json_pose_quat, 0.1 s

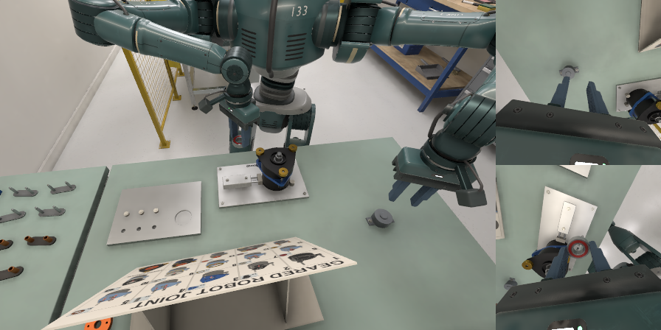R 322 -49 168, 0 -1 -100, -61 -79 0, 41. L 449 351 187, -1 1 -100, -8 -100 -1, 33. Base. Camera 781 85 605, -63 -15 -76, -22 97 -1
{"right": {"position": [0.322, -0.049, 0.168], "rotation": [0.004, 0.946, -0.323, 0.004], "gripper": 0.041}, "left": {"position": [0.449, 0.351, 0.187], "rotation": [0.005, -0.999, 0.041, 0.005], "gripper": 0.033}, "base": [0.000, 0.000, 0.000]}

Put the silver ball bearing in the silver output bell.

{"right": {"position": [0.324, -0.001, 0.174], "rotation": [0.002, 0.947, -0.322, 0.004], "gripper": 0.031}, "left": {"position": [0.449, 0.352, 0.187], "rotation": [0.004, -0.999, 0.041, 0.005]}}
